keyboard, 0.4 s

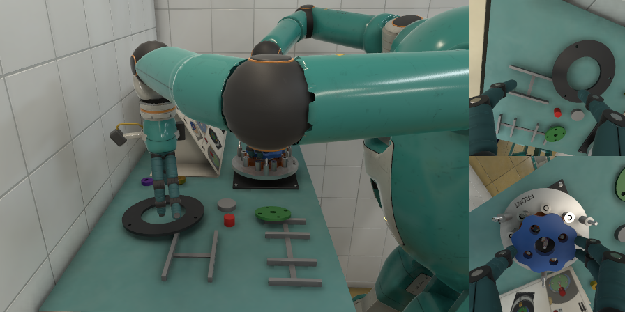R 76 366 921, 0 100 -1, -45 -1 -89, 90, tips 0 -56 146, 12 50 147, -12 52 147. L -129 332 608, 0 100 0, -23 0 97, 120, tips 0 58 145, 12 -55 147, -12 -104 128. Base. Camera 452, 0 39 92, 100 0 0

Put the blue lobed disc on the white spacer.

R> a1 f4 w1 x15 L> x1
